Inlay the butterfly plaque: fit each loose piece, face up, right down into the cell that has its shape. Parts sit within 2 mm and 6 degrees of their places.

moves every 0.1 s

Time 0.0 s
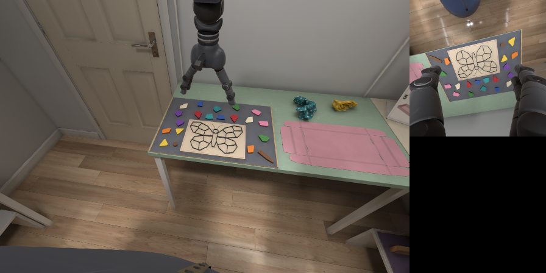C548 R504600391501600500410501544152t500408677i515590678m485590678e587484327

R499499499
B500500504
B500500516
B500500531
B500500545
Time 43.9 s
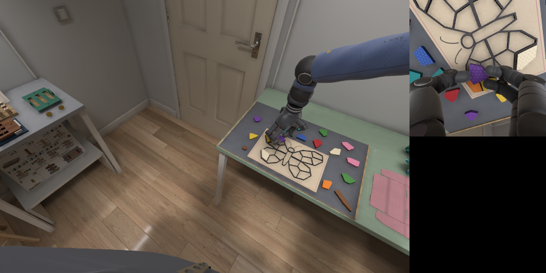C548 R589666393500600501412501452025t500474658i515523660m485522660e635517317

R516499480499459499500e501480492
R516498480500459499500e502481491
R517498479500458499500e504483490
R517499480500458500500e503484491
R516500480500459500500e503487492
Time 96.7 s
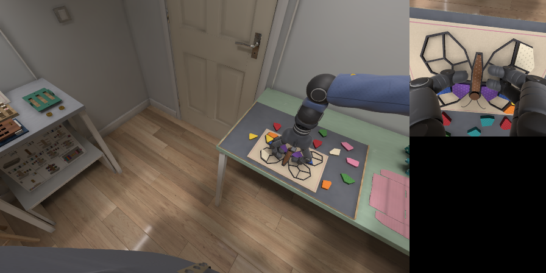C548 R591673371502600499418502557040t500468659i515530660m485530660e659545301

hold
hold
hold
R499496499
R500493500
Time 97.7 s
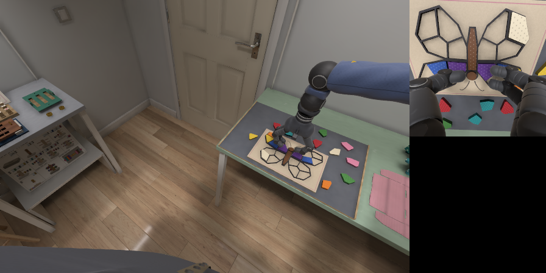C548 R596668385501600499422501562046t500465659i515533660m485533660e656543304

R518499551501508500500e481505520
R517502548501507500500e482508519
R515504541501506500500e480510519
R512503532502505500500
R507505521502503499500
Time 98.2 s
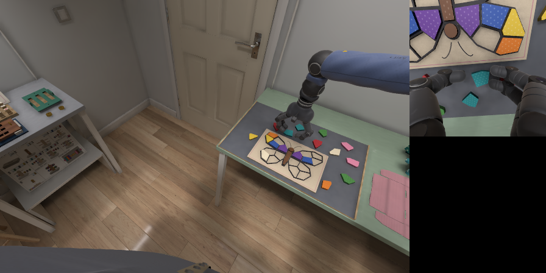C548 R605670407500600499430500571046t500465659i515533660m485533660e646546313

R504502512501502499500
R501501506
hold
hold
hold
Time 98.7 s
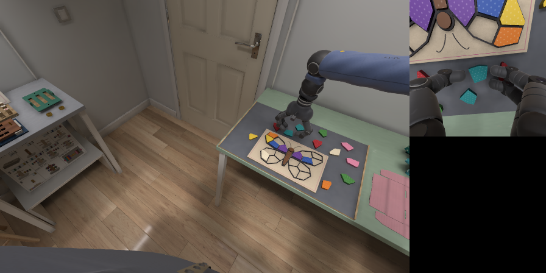C548 R606671410500600500430500572046t500465659i515533660m485533660e644547316

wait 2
R499500500
R499502499
R498504499
R498504499
R498504499
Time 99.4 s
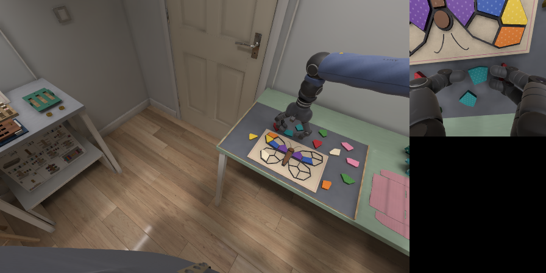C548 R606673410500600500430500572046t500465659i515533660m485533660e644549316

R499504499
R499503499
R499502499
hold
hold
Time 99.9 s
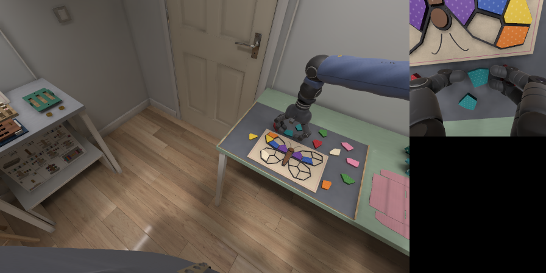C548 R606675409500600500430500572046t500465659i515533660m485533660e644550316

hold
Rt500503500i500495500m500495500
hold
Ri500495500m500495500
Rt500506500i500495500m500495500
Rt500505500i500495500m500495500
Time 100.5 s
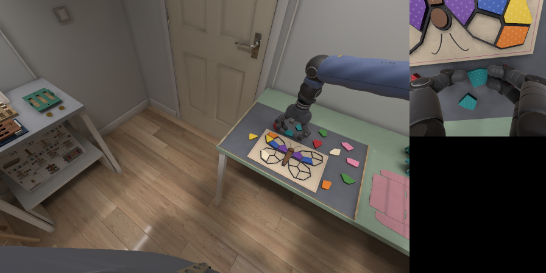C548 R606675409500600500430500572036t500469659i515527660m485527660e644550316

Rt500499500i500499500m500499500
Rt500501498i500499499m500499499
Rt500503498i500498499m500499499
hold
Rt500504499i500497500m500497500
Rt500505498i500496499
hold
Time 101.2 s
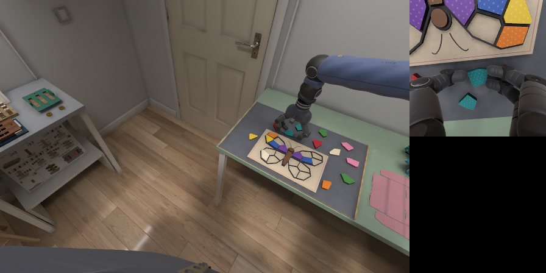C548 R606675409500600500430500572035t500469659i515526660m485526660e644550316

Rm500497499
R499498500
R499495500
R497491497500497500500
R495487493500493500500
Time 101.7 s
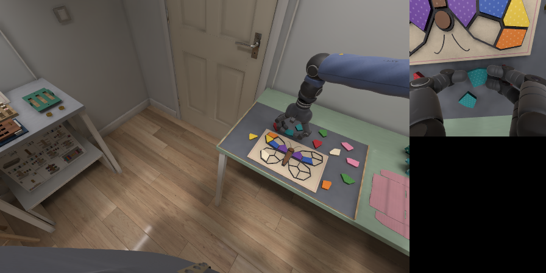C548 R605673408500600500428500569035t500469659i515526660m485526660e644549315

R491485486500485500500
R487485478500476499500e506483494
R482487470499468499500e505479494
R479490465499462499500e505479493
R478495462499459498500
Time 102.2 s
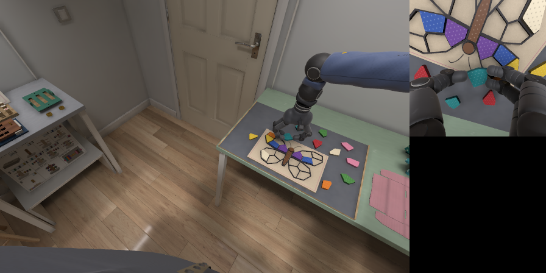C548 R597666394502600500402502521035t500469659i515526660m485526660e648538311

R478497462499459498500
R479500464499461499500
R481502468499465499500
R485503473499471499500e501493498
R489503480499479499500e502495498
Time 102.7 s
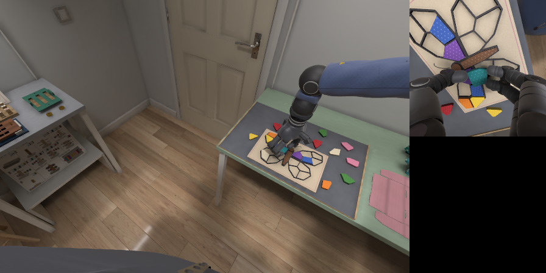C548 R588668377504600502410505457035t500469659i515526660m485526660e650532308

R492502488500487500500e501499499
R495502492499493500500
R498500497499497500500
R498499499
hold
hold
